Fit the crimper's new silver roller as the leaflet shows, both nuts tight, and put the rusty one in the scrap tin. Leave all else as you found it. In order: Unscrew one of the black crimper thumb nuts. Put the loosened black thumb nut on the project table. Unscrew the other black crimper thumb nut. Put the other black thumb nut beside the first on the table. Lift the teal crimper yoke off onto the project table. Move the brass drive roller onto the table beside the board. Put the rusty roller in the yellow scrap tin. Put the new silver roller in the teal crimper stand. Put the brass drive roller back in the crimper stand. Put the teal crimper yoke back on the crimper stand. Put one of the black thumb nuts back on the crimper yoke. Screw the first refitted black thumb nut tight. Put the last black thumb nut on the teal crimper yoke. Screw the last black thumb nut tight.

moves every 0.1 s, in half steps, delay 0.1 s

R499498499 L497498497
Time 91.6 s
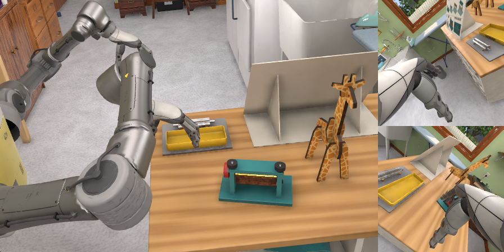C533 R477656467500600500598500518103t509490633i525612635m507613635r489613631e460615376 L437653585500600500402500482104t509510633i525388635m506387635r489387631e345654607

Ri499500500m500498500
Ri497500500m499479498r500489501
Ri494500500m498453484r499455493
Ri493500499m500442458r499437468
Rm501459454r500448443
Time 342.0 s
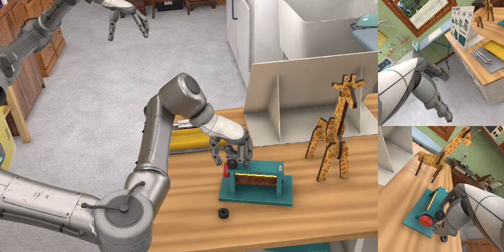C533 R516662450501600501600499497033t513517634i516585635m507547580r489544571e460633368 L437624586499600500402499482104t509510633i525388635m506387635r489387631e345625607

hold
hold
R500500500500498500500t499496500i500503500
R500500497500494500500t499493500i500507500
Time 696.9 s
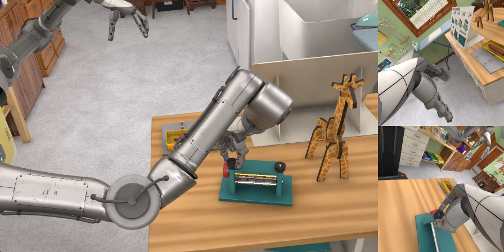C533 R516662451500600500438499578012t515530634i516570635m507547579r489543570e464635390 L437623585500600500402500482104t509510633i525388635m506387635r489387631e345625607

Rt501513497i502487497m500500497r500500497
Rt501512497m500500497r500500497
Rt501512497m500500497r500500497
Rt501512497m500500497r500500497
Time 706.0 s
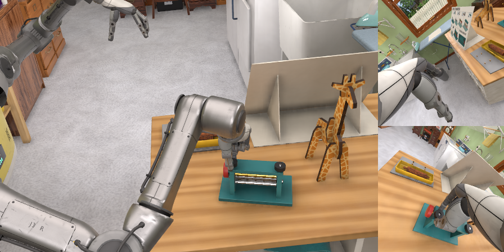C533 R516662450499600501542499591011t515531634i516569636m507548567r488547560e454652370 L437623585500600500402500482104t509510633i525388635m506387635r489387631e345625607

R499498499500564500500t501512497
R499498499500562500500t501512497
R499498499500562500500t501512497
R497498497499562499500t501513497
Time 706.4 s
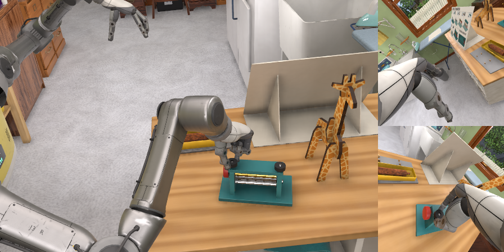C533 R516662450500600502578499563011t515531634i516569636m507548567r488547560e453657372 L437623585500600500402500482104t509510633i525388635m506387635r489387631e345625607

R497498497499562499500t501513497
R499498499500560500500t501513497
R497498500500540500500t501513497
R499498499499516499500t501513497
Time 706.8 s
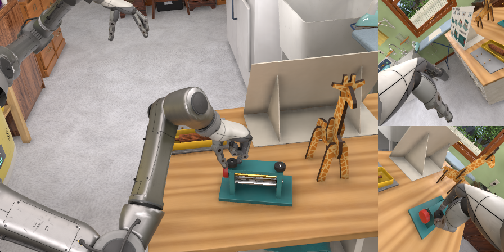C533 R516662450500600502596499528011t515530634i516569636m507548567r488547560e453659378 L437623585500600500402500482104t509510633i525388635m506387635r489387631e345625607

Rt501513497
R497498497t501513497
R499498499500500500500t501511497i502489497
Rt500504499i500496499
Rt500499500i500501500
hold
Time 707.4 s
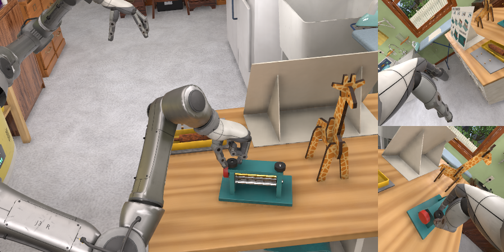C533 R516662450501600501596499526014t515529634i516570636m507548567r488547560e453659378 L437623585500600500402500482104t509510633i525388635m506387635r489387631e345625607

Rt500499500i500501500
hold
Rt500498500i500502500
Rt499495500i500506500m500500502r500499503
Rm500499508r501497506
Rt500498500m500498508r501497507
Rt500501500m500499508r500498507
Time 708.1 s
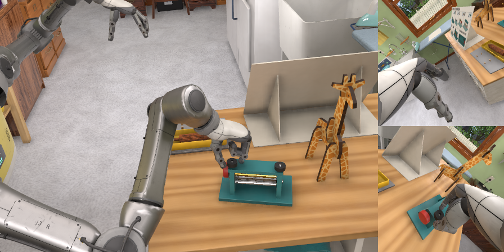C533 R516662450501600501596499526021t514524634i516576636m507547572r489545564e453659378 L437623585500600500402500482104t509510633i525388635m506387635r489387631e345625607

Ri500499500m500500505r500499505
Rm500500502
Rt500501500m499500502r500500502
hold
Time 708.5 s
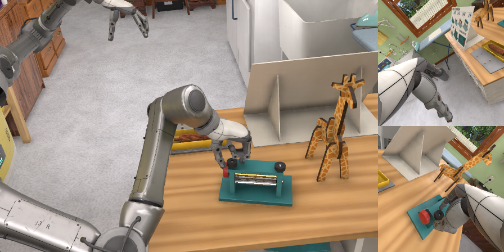C533 R516662450501600501596499526019t514526634i516576636m506546579r489543571e453659378 L437623585500600500402500482104t509510633i525388635m506387635r489387631e345625607

hold
R497498497500490500500m500501501
R499498496500468500500
R499498496500452500500
R497500494501446499500
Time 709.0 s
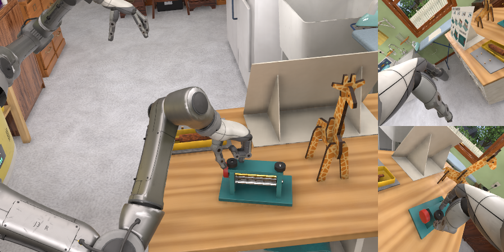C533 R516662450500600501589499545019t514526634i517576636m507547580r489543571e453658375 L437623585500600500402500482104t509510633i525388635m506387635r489387631e345625607

R497498494503446500500
R499498496501446501500
R499498499500446500500
R499498499501444499500
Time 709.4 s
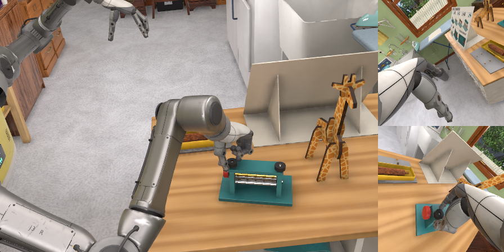C533 R516662450500600501565499576019t514526634i517576636m507547580r489543571e453655370 L437623585500600500402500482104t509510633i525388635m506387635r489387631e345625607

R499498496503444500500
R499498496501446501500
R499498496501446501500
R499496499500446500500
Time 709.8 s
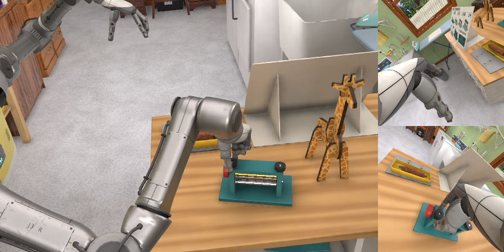C533 R516662450500600501530499595019t514526634i517576636m507547580r489543571e455650370 L437623585500600500402500482104t509510633i525388635m506387635r489387631e345625607

R499498499500446500500
R499498499500446500500
R500498497501446501500
R499496499501446501500
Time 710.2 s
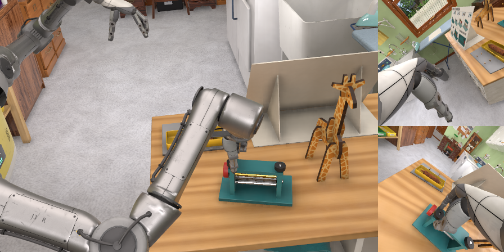C533 R516662450499600501490499600019t514526634i517576636m507547580r489543571e459644375 L437623585500600500402500482104t509510633i525388635m506387635r489387631e345625607

R497498497500446500500
R497498497499446499500
R499498499500446500500
R499496499500446500500
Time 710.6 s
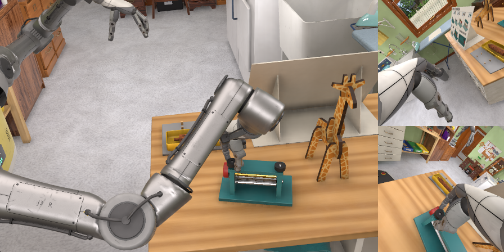C533 R516662450499600501452498588019t514526634i517576636m507547580r489543571e463636384 L437623585500600500402500482104t509510633i525388635m506387635r489387631e345625607

R497498500499446499500
R497498497497456500500
R497498497497476500500
hold
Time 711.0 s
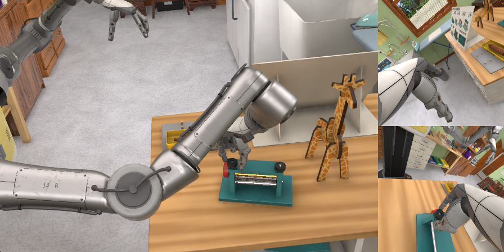C533 R516662450499600500428499569019t514526634i517576636m507547580r489543571e465630393 L437623586500600500402500482104t509510633i525388635m506387635r489387631e345625607

hold
hold
hold
hold
hold
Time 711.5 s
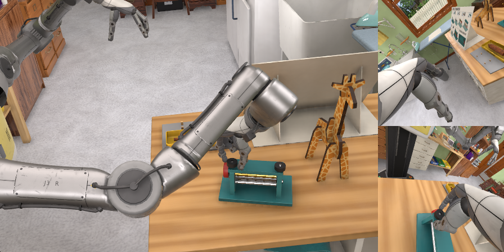C533 R516662450499600500428499569019t514526634i517576636m507547580r489543571e465630393 L437623585500600500402500482104t509510633i525388635m506387635r489387631e345625607

hold
Rt501504500i500494500
Rt501506500i500493500
Ri500492499
Rt501505500i500497499
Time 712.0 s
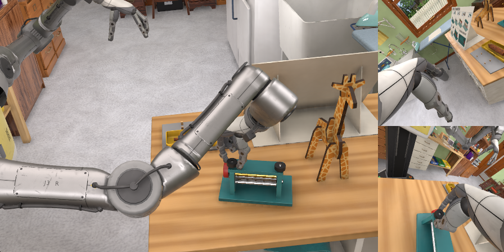C533 R516662450499600500428499569012t515530634i516571636m507547580r489543571e465630393 L437623585500600500402500482104t509510633i525388635m506387635r489387631e345625607

Rt500501500i500495499
Rt500505498i501491498m500500499r500500499
Rt501510497i502486496m500500496r500500497
Rt501513496i502483495
Rt501512497m500500497r500500497
Rt501512497m500500497r500500497
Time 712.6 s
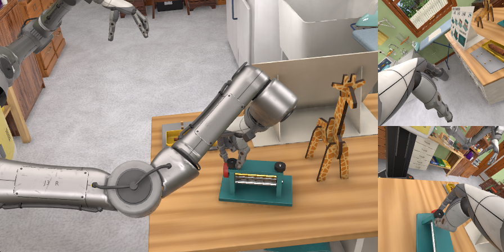C533 R516662450499600500428499569010t515532634i516570636m507548576r489543568e465630393 L437623585500600500402500482104t509510633i525388635m506387635r489387631e345625607

Rt501512497m500500497r500500497
Rt501512497m500500497r500500497
R497498497t501512497m500500497r500501497
Rt501512497m500500497r500501497
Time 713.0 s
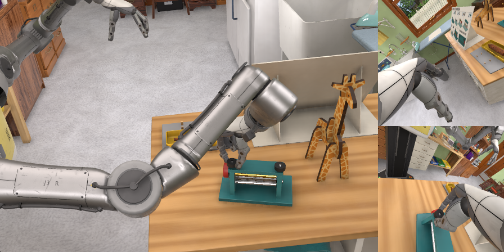C533 R516662451499600500428499569011t515531634i516569636m507548573r489544564e465630393 L437623585500600500402500482104t509510633i525388635m506387635r489387631e345625607

Rt501512497m500500497r500501497
Rt501512497m500500497
Rt501512497m500501497r500501498
Rt501512497
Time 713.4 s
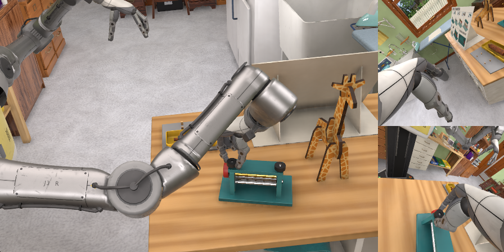C533 R516662451499600500428499569011t515531634i516569636m507548569r489545561e465630393 L437623585500600500402500482104t509510633i525388635m506387635r489387631e345625607

Rt501512497r500502499
Rt501512497
R497498497500512500500t501512497
R497498497500538500500t501512497
R499498496503558500500t501513497
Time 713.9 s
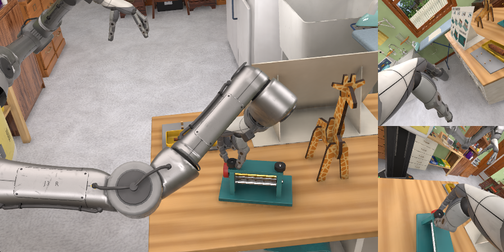C533 R516662451499600499433500574011t515531634i516569636m507549568r489547560e464633389 L437623586500600500402500482104t509510633i525388635m506387635r489387631e345625607

R499498496503566500500t501513497
R497498497503570500500t501512497
R499498499501572499500t501512497
R499498496503574500500t501513497
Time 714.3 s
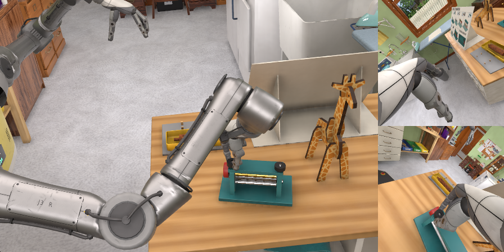C533 R516662451499600500475499597011t515531634i516569636m507549568r489547560e460642377 L437623585500600500402500482104t509510633i525388635m506387635r489387631e345625607

R499498499503576500500t501513497
R499500499501576501500t501513497
R499500499500576500500t501513497
R499500499501576499500t501513496
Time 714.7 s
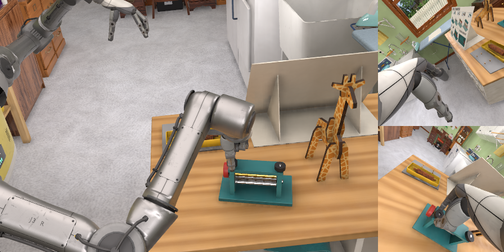C533 R516662451499600501529500596011t515531634i516569636m507549568r489547560e455649369 L437623585500600500402500482104t509510633i525388635m506387635r489387631e345625607

R497498497501578499500t501513496
R497498497501578499500t501513496i502486496
R499500499500576500500t501513497
R499498499500576500500t501513497
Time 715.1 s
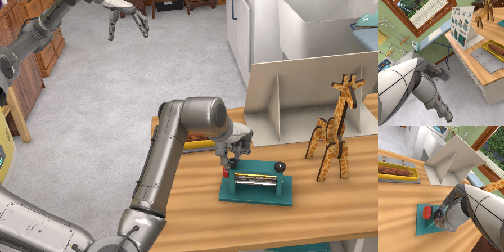C533 R516662450500600502576499565011t515531634i516569636m507549568r489547560e453655370 L437623585499600500402499482104t509510633i525388635m506387635r489387631e345625607

R499498499499574499500t501513497
R499498499499552499500t501513496
Rt501513496
hold
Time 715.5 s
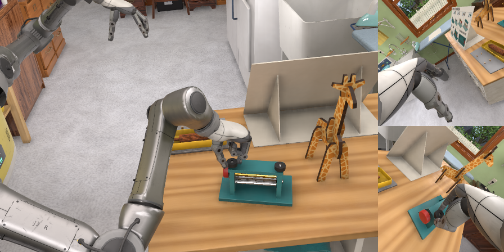C533 R516662450501600502596499526012t515530634i516568636m507549568r489547560e454657376 L437623586500600500402500482104t509510633i525388635m506387635r489387631e345625607

hold
R497498497500500500500t501512497i502488497
Rt501505499i501495499
Rt500499500i500500499
Ri499500500
Rt500499500i500501500
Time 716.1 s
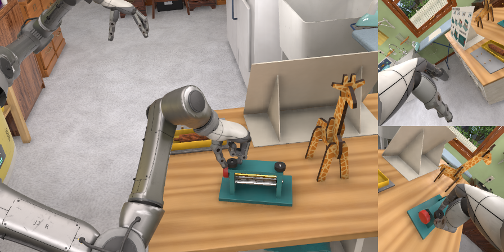C533 R516662450501600502596499526014t515529634i516571636m507549568r489547560e454657376 L437623585500600500402500482104t509510633i525388635m506387635r489387631e345625607

Rt500499500
Rt500498500i500502500
Rt499495500i500506499m500500502r500499502
Rt500496500i500505499m500499505r500498506
Rt500499500i500503500m500499506r500497507
Rm500500506r500498507
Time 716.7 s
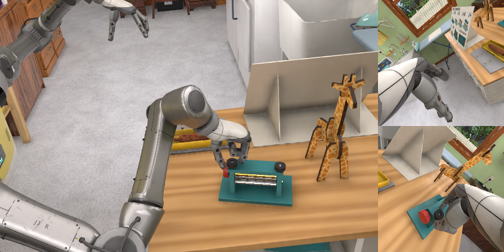C533 R516662450501600502596499526021t514525634i516576635m507548571r489545564e454657376 L437623585500600500402500482104t509510633i525388635m506387635r489387631e345625607

Rm500500506r500499505
Ri500499500m500499505
Rm500499504r500500502
Rm500500502
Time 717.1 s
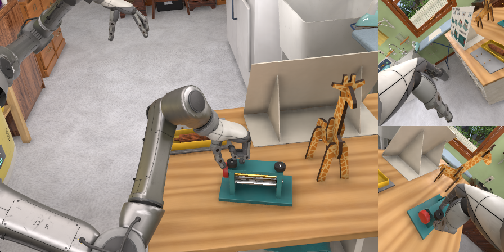C533 R516662450501600502596499526019t514526634i516576636m507547578r489544570e454657376 L437623585500600500402500482104t509510633i525388635m506387635r489387631e345625607

Rm500500502
R499498499500498500500
R499498499500480500500
R500498497500456500500
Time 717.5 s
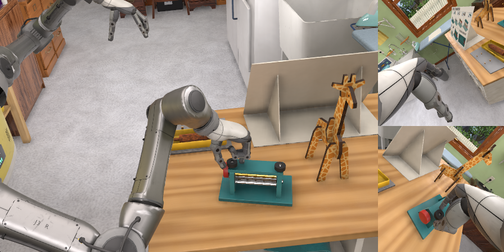C533 R516662451501600502595499532019t514526634i516576636m507547580r489544571e454657375 L437623585500600500402500482104t509510633i525388635m506387635r489387631e345625607

R499498496500442500500
R500498494501438499500
R499498496503436500500
R499498496503436500500
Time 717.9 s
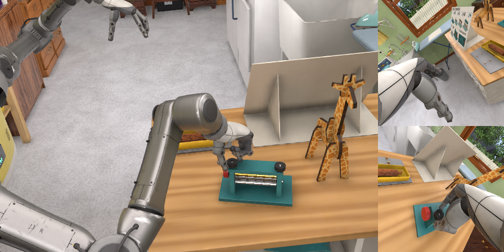C533 R516662450500600501572499569019t514526634i516576636m507547580r489544571e453654369 L437623585500600500402500482104t509510633i525388635m506387635r489387631e345625607

R499496496503438500500
R499496496500438500500
R497498497500440500500
R499496499503458500500
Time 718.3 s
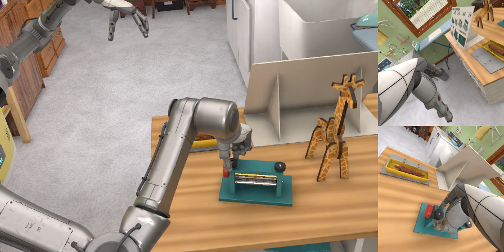C533 R516662450500600501535499594019t514526634i516576636m507547580r489544571e455648368 L437623585500600500402500482104t509510633i525388635m506387635r489387631e345625607

R500496497503482500500
hold
R497498497
hold
hold
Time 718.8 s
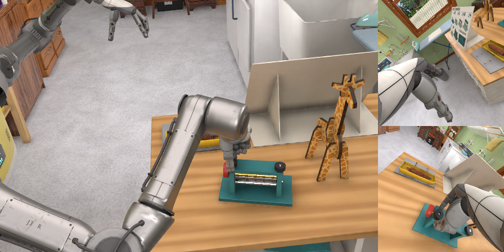C533 R516662450500600502527498596019t514526634i516576636m507547580r489544571e456647368 L437623585500600500402500482104t509510633i525388635m506387635r489387631e345625607

hold
Rt500502500i500496500
Rt501504500i500494500
Rt501504500i500494500
Rt501504500i500494500
Rt501504500i500498499
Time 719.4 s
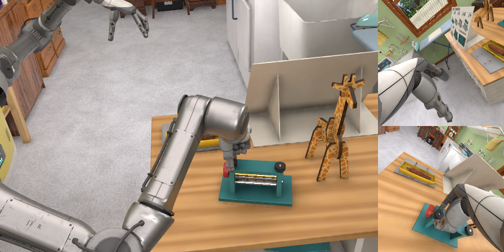C533 R516662450500600502527498596013t515529634i516571636m507547580r489544571e456647368 L437623585500600500402500482104t509510633i525388635m506387635r489387631e345625607

Rt500499500i500496499
Rt500504499i501492498m500500499r500500499
Rt501509498i502487497m500500496r500500497
Rt501512497i502485496
Rt501512497m500500496r500500497
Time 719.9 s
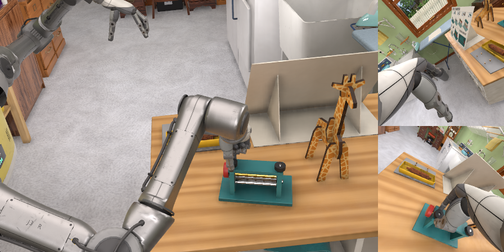C533 R516662451499600502527498596011t515531634i517569636m507547577r489544569e456647368 L437623585500600500402500482104t509510633i525388635m506387635r489387631e345625607

Rt501512497i502485496m500500497r500500497
Rt501512497m500500497r500500497
R497498497t501512497m500500497r500500497
Rt501512497m500500497r500501497
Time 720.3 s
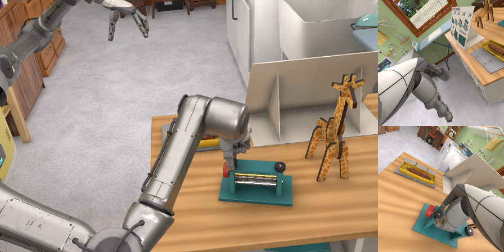C533 R516662451500600502527498596011t515531634i516569636m507547574r489544565e456648368 L437623585500600500402500482104t509510633i525388635m506387635r489387631e345625607

Rt501512497m500500497r500501497
Rt501512497m500500497r500501497
Rt501512497m500500497r500501498
Rt501512497m500501497r500501498
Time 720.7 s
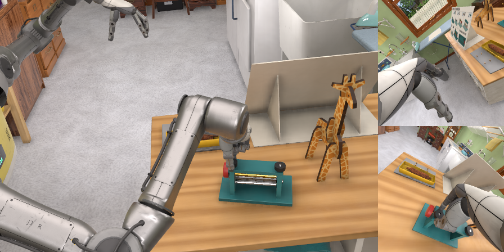C533 R516662451500600502527498596011t515531634i516569636m507547570r489545561e456648368 L437623585500600500402500482104t509510633i525388635m506387635r489387631e345625607

Rt501512497r500502499
Rt501512497
Rt501512497
Rt501512497m500501500
R499498499500520500500t501512497
R499498499499546501500t501512497
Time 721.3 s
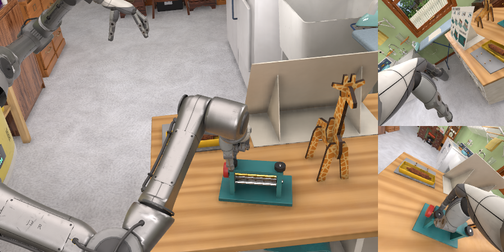C533 R516662451499600502529498596011t515531634i516569636m507549568r489547560e455648368 L437623585500600500402500482104t509510633i525388635m506387635r489387631e345625607

R497498497500560500500t501512497i502486496
R497500497500562500500t501513497
R497500497500562500500t501513497
R497498497500562500500t501513497
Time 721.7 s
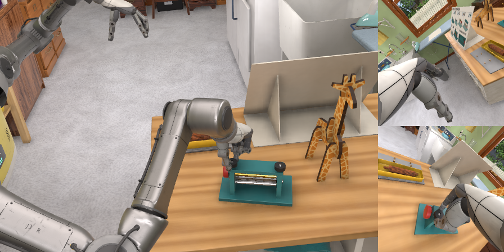C533 R516662450500600502566499575012t515530634i516569636m507549568r489547560e454652367 L437623585500600500402500482104t509510633i525388635m506387635r489387631e345625607

R499500499500562500500t501513497
R499500499500562500500t501512497
R499498499499562499500t501513497
R499498499499542499500t501513497
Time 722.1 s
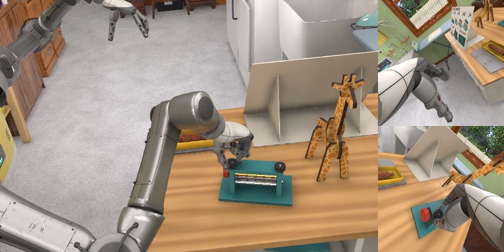C533 R516662450500600503592499539012t515530634i516568636m507549568r489547560e454655373 L437623585500600500402500482104t509510633i525388635m506387635r489387631e345625607

R499498499499518499500t501513497
Rt501513496i502487496
Rt501513496
R499498499500500500500t501512497i502489497
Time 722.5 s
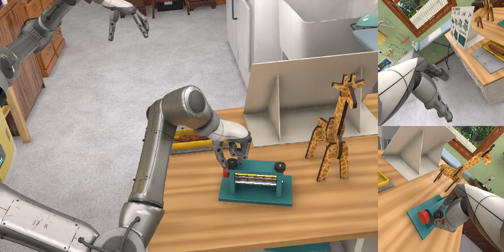C533 R517662450501600502596498526012t515530634i516568636m507549568r489547560e454655375 L437623585500600500402500482104t509510633i525388635m506387635r489387631e345625607

Rt501505499i501495499
Rt500500501i500501500
hold
Rt500499500i500501500
hold
Rt500498499i500502500
Rt499495499i499506499m500500502r500499502
Rt499496500m500498504r500497506
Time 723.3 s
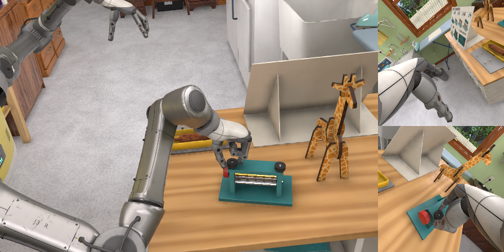C533 R517662450501600502596498526018t514526634i516572636m507549568r489547561e454655375 L437623585500600500402500482104t509510633i525388635m506387635r489387631e345625607

Rt500499500i500504500m499498508r500497507
Rt500502500m499498508r500498507
Rm500500507r500499505
Rr500500503
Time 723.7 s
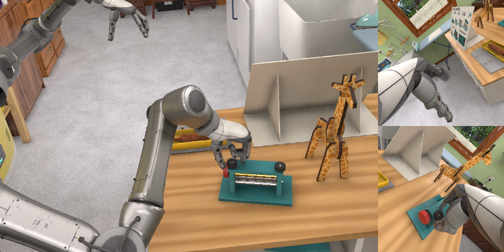C533 R517662450501600502596498526020t514525634i516576636m507546577r489543569e454655375 L437623585500600500402500482104t509510633i525388635m506387635r489387631e345625607

hold
Rm500500501r500500501
hold
R497498497500498500500
R497498497500482500500
R499498496500462500500
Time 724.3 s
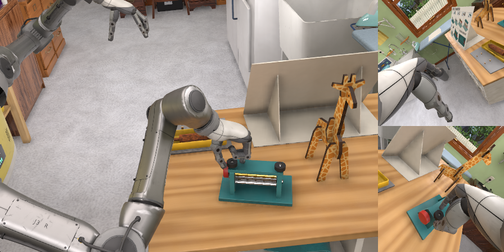C533 R516662450501600502596498528019t514526634i516576636m507547580r489543571e454655374 L437623585500600500402500482104t509510633i525388635m506387635r489387631e345625607

R499498496501448499500
R499498496503444500500
R497498497501444501500
R497498497500446500500
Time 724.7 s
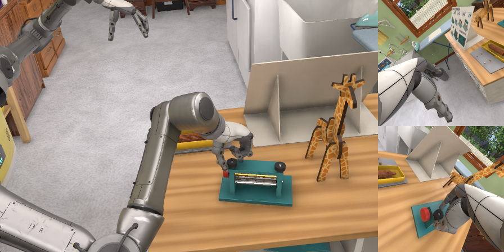C533 R516662450500600502579499561019t514526634i516576636m507547580r489543571e453653368 L437623585500600500402500482104t509510633i525388635m506387635r489387631e345625607

R497498497501446499500
R497498497503444500500
R500496497501444501500
R500496497501446501500
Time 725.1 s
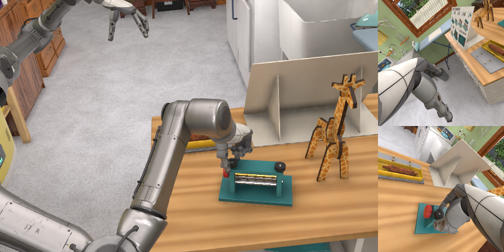C533 R516662450500600502549499587019t514526634i516576636m507547580r489543571e455648366 L437623585500600500402500482104t509510633i525388635m506387635r489387631e345625607

R499496499503446500500
R499498499501446499500
R499496499500446500500
R499498499500446500500
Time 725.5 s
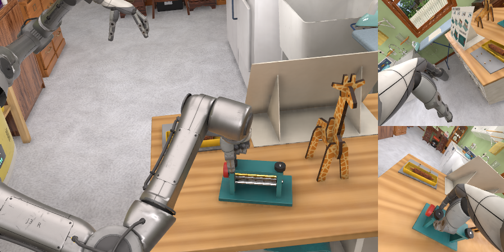C533 R516662450499600502511498599019t514526634i516576636m507547580r489543571e458643369 L437623585500600500402500482104t509510633i525388635m506387635r489387631e345625607

R499498499500446500500
R499498499500446500500
R499496499500446500500
R497498497499446501500
